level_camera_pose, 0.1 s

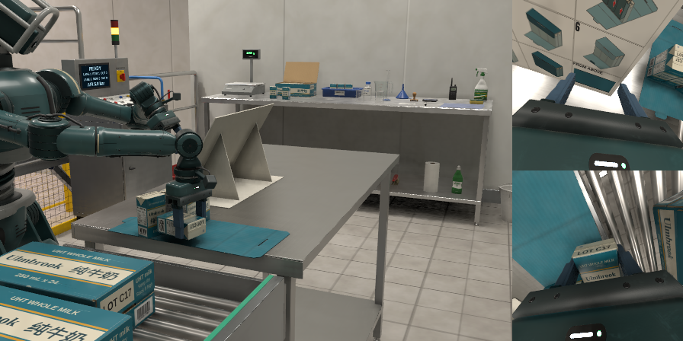R -158 433 1239, 0 100 -1, -59 -1 -81, 63. L -229 313 1672, 61 77 -19, -30 0 -95, 78. Base. Camera 471, 0 23 97, 100 0 0
R461608560500600499441499419063 L443578668561577481470500405078 B500500500

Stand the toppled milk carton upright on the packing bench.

R461602559500600500441499419057
